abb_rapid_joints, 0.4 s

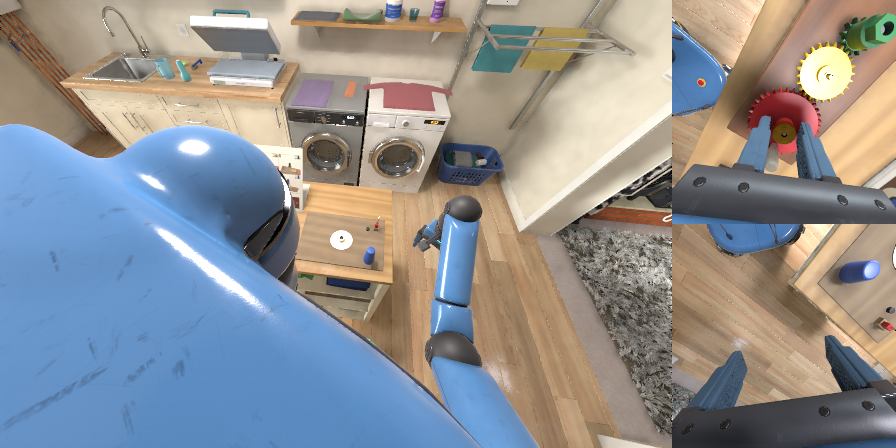R joints -35 35 81 0 -115 35, 525 92 238, 0 0 -100, 0 100 0, 94. L joints 78 9 88 0 -97 -105, 169 620 61, 0 0 -100, 46 89 0, 33. Torso joints 832. Base. Camera 78 53 886, 38 42 -83, 74 -67 0
T_ROB_R: MoveAbsJ [-34.6,34.7,80.7,0.0,-115.1,34.6], vmax, fine, tool0;
T_ROB_R: g_MoveTo 94.0;
T_ROB_L: MoveAbsJ [77.6,9.1,87.8,0.0,-96.6,-105.0], vmax, fine, tool0;
T_ROB_L: g_MoveTo 33.2;
Set_torso [832.0];
Set_base [0.0,0.0,0.0];

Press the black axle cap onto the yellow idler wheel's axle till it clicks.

T_ROB_R: MoveAbsJ [-34.6,34.6,80.8,0.0,-115.2,34.6], vmax, fine, tool0;
T_ROB_L: MoveAbsJ [77.5,9.1,91.7,0.0,-100.7,-104.6], vmax, fine, tool0;
Set_base [0.0,0.1,0.0];
